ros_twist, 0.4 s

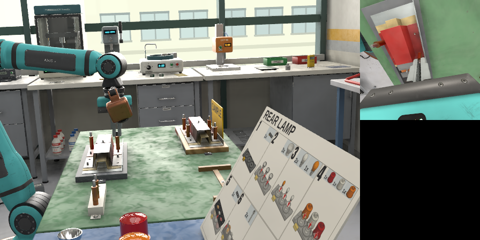R 387 18 93, 0 0 -100, 96 29 0, 7. Camera 869 -1365 442, -18 96 -21, 98 18 -4

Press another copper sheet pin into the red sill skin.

twist: {linear: {x: -0.002, y: 0.001, z: -0.009}, angular: {x: 0.00, y: 0.00, z: 0.00}}
gripper: {position: 0.000}
